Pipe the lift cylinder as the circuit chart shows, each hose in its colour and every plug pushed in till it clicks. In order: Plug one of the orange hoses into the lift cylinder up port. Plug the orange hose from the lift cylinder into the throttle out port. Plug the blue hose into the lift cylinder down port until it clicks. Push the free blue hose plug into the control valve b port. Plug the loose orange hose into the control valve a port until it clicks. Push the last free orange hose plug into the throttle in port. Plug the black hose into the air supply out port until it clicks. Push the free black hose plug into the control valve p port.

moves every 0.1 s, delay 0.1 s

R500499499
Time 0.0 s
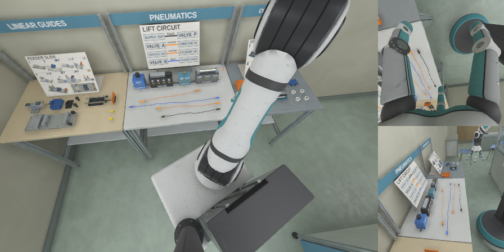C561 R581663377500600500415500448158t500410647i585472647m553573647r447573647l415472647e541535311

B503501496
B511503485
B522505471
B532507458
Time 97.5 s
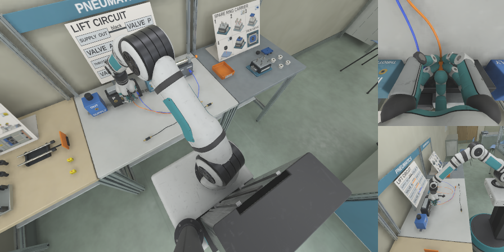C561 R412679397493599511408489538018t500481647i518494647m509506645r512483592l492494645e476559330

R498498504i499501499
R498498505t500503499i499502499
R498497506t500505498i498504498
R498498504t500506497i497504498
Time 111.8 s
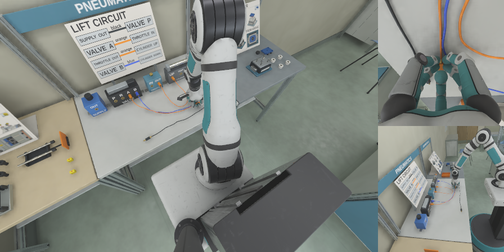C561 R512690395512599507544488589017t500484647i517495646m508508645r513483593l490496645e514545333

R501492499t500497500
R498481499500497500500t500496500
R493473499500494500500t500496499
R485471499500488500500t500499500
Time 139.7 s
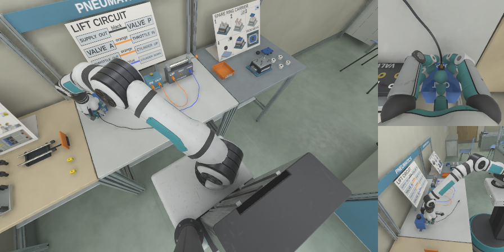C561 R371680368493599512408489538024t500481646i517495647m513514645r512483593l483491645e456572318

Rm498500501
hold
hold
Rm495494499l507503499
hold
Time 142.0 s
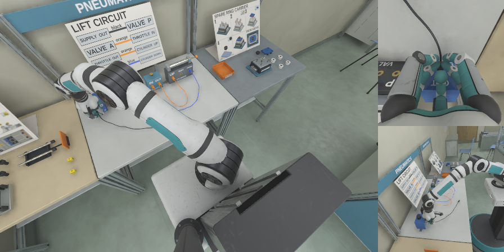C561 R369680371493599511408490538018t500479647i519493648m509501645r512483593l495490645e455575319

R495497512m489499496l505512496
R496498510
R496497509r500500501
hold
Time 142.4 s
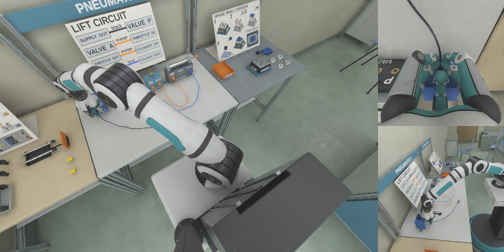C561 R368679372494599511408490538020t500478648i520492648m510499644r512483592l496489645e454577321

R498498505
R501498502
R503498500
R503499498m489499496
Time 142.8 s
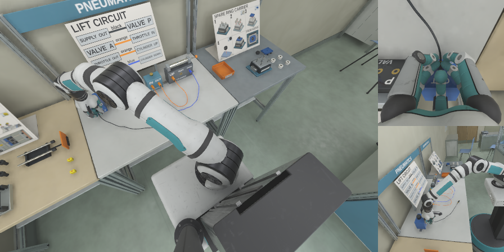C561 R369679371493599511408489538019t500478648i520493648m509500645r512483593l496490645e455576320

R503499499m489497495r500501500l506510495
Rl508508494
Rm491494494
hold
Rm504506501r500499500l493498501
hold
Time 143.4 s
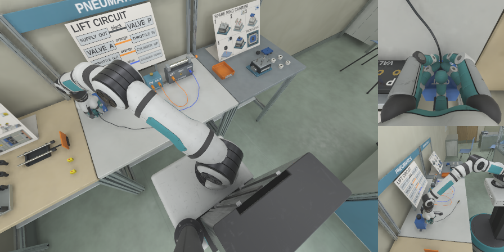C561 R369679370493599512408489538016t500480647i519494647m507502645r512484593l494493646e456574319

Rm504506501l493498501
R501498501m504506500l493498500
Rm504506500l493498500
Rm503507500l493499500
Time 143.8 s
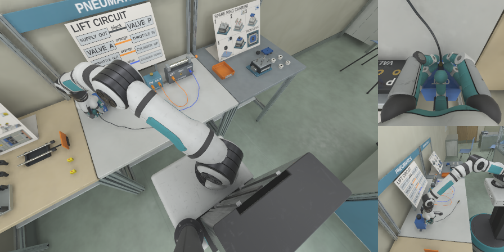C561 R369679371492599512408488538020t500481647i518494647m511508646r512483593l488491646e456574319

Rm503508501l493501501
Rm501506501l495502501
Rm500504501l497502501
Rm499502501
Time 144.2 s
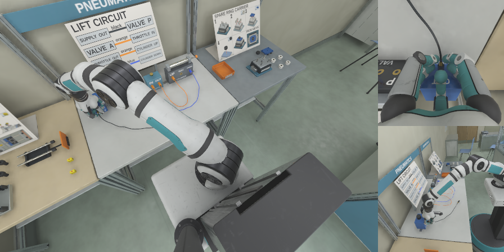C561 R369679371493599512408488538025t500481646i518494647m515516646r512483593l480491646e456574319

Rl499501500
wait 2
R502495499
R503489497
R506480494
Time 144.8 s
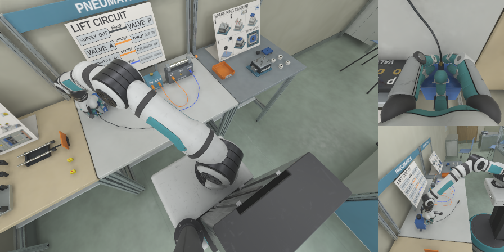C561 R370678370493599512408489538026t500481646i518494647m514518647r512483593l479493647e456573318

R511473491
R521470487500501500500
R529470484499503500500
R537473484499508500500
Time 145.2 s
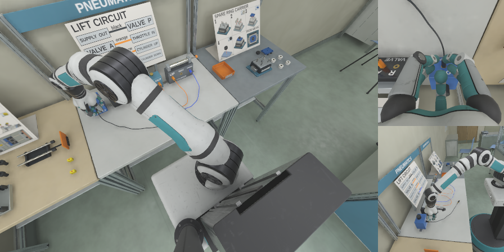C561 R376667366492599512409488539026t500481646i518494647m514518647r512483593l479493647e461563315

R543479485500514499500
R545486488500520499500
R545491491499524499500
R543496495499527499500
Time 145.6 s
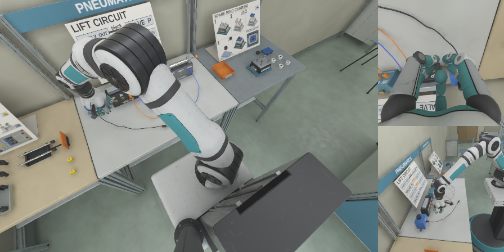C561 R394659360495599513421488560026t500481646i518494647m514518647r512483593l479493647e474548309

R541498496500528499500
R541499496500527499500
R541499497500527500500
R541499498500527500500
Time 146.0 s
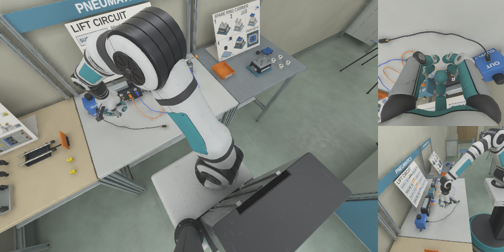C561 R410658358501599514448489585026t500481646i518494647m514518647r512483593l479493647e484541305

R540499497500527499500
R540499497499528499500
R540499497499528500500
R541499498500527500500
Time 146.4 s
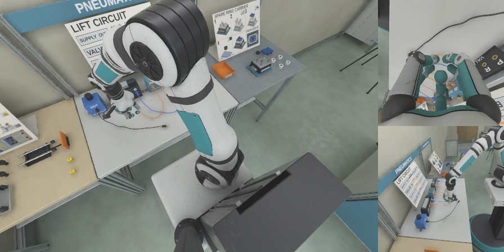C561 R428659357506599512488489599026t500481646i518494647m514518647r512483593l479493647e492536303

R541499498500527499500
R541499498500527499500
R540500498500527499500
R539500498500526500500
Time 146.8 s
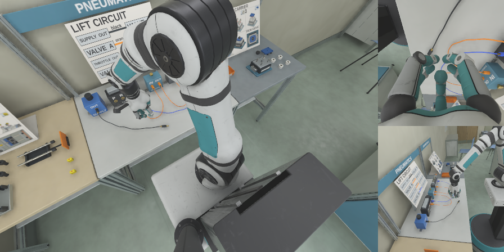C561 R448659356511599507535489593026t500481646i518494647m514518647r512483593l479493647e501533300

R536499498500523500500
R528499499500517499500
R518499499500512499500
R509499499500506500500
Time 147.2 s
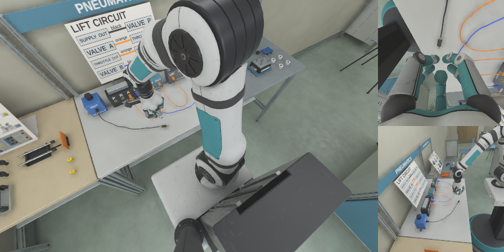C561 R462659355513599504562489578026t500481646i518494647m514518647r512483593l479493647e507531298

hold
hold
hold
R501506500500501500500
R501513500500503500500
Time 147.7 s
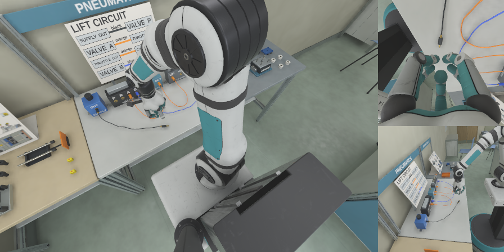C561 R463659355513599503564489576026t500481646i518494647m514518647r512483593l479493647e508530297

R500523500500505500500
R499532499500506500500
R499537499500507500500
R499538499500507500500
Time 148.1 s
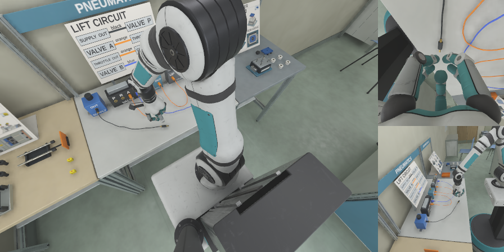C561 R462669355514599502569489571026t500481646i518494647m514518647r512483593l479493647e502533303

R499535499501505500500
R500530499501503500500
R501523499500502501500
R502517499
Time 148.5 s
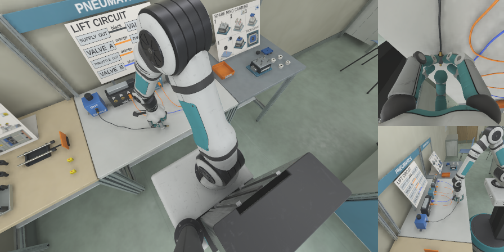C561 R462683354515599501575488566026t500481646i517494647m514518647r512483593l479493647e493539312

R502511500
R501505500
R501502499
Ri501499501
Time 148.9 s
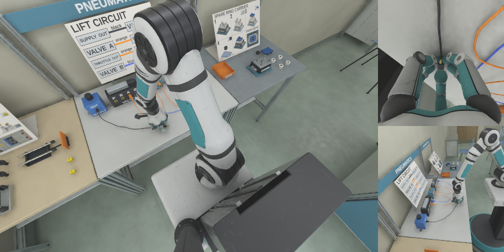C561 R462690355514599501576489565025t500482646i517495646m514518647r512483593l479493647e490542315

Rt500499501i502498501
Rt500499502i503497502
Rt500498502i504496502m495494500l507502500
Ri505495503m494493498l508503499
R502502500t500497501i505494503m494492498l509503498
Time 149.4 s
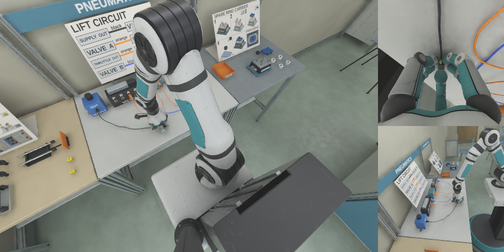C561 R461690355514599501576489565024t500483646i517495646m514518647r512483593l479493647e490541316

Rt500496501m493491496l511504496
Rt500496501m493491496l511504496
Rt500496501m493490495l511504495
Ri506496503m493491494l511504494
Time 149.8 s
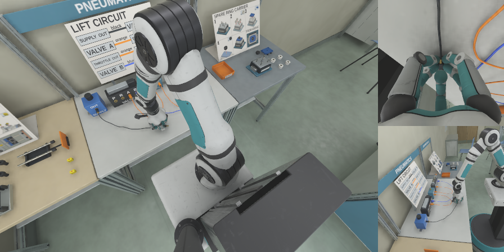C561 R461690355513599501576489565018t500482646i517494646m507510645r512483593l488496645e490541316

hold
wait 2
R501498499
R500492499500499499500
R497482500500496499500t500502500i498503499
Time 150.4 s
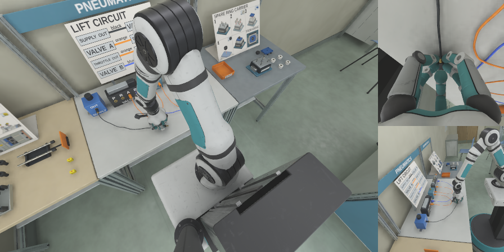C561 R462690355514599501576489564019t500480647i519492648m508508645r512483593l490495645e491541315

R494473501500493500500
R489471502500487500500i496504498
R483474503500481500500
R478480504500477500500
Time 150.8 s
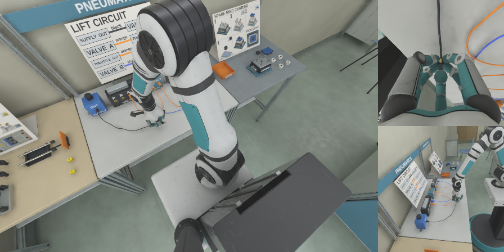C561 R458680355514599503567488573018t500481647i518495647m508508645r512483593l490495645e494538310

R477484504500476500500
R477488504499475500500
R477491504499475500500
R477493504500475500500
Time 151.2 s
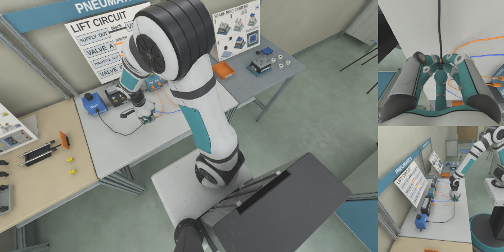C561 R448673357513599507536489593018t500481647i518495647m508508645r512483593l490495645e494537307

R477495504500475501500
R477497504500475501500
R478499504500475500500
R478500504500475500500
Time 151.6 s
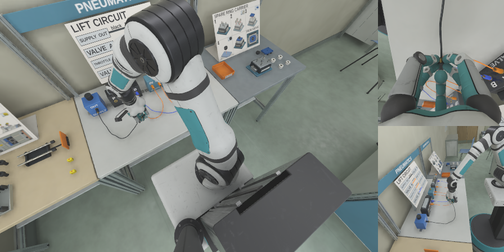C561 R437671359509599511498489599018t500481647i518495647m508508645r512483593l490495645e490538307

R477500504500475501500
R478499505500475501500
R479500505500475500500
R478500505500474500500
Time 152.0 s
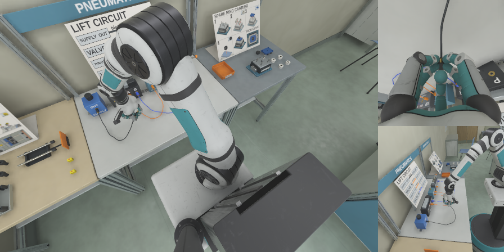C561 R426671361504599514460489591018t500481647i518495647m508508645r512483593l490495645e486541308

R477500505500474501500
R476500506500475501500
R477501508500475500500
R476503511500477500500
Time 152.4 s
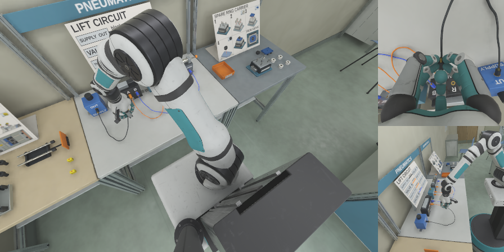C561 R415671364498599514428489568018t500481647i518495647m508508645r512483593l490495645e481544311

R475506515500479501500
R477509519500484501500
R481511522500490501500
R485511522500495501500
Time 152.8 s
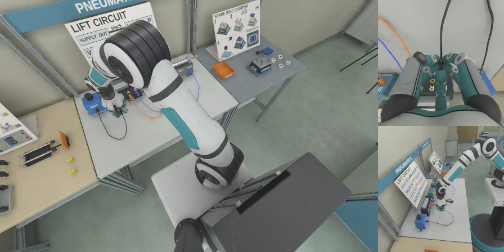C561 R405674369494599513411489545018t500481647i518495647m508508645r512483593l490495645e474551316

R488509520
R490506517
R493503513
R496501509
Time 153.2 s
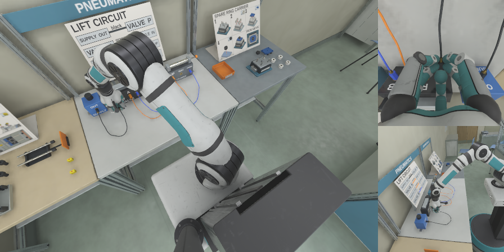C561 R397679379493599512408489539018t500481647i518495647m508508645r512483593l490495645e469559322

R498499505
hold
hold
R501499500
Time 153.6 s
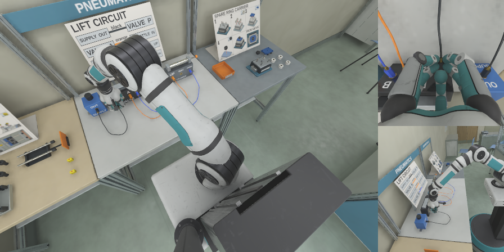C561 R396680382493599512408489539018t500481647i518495647m508508645r512483593l490495645e468561323

hold
Rm491492494l511506494
Rm489490492l512507492
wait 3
R502499499500499499500
